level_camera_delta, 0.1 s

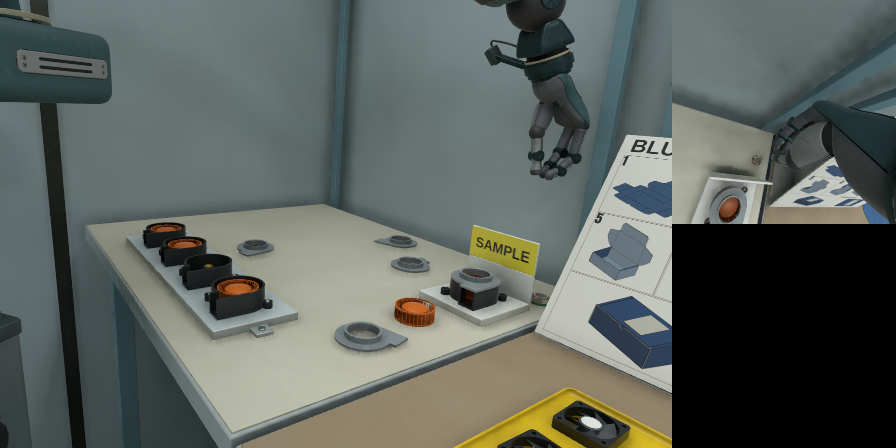R 321 79 733, -23 97 -5, 95 24 19, 4, tips 15 38 124, 23 57 125, 6 57 126. Base. Camera 286, 1 24 97, 100 -5 0

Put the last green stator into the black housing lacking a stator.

R499520501500500500499t500500500i500500500m500500500 B500500500
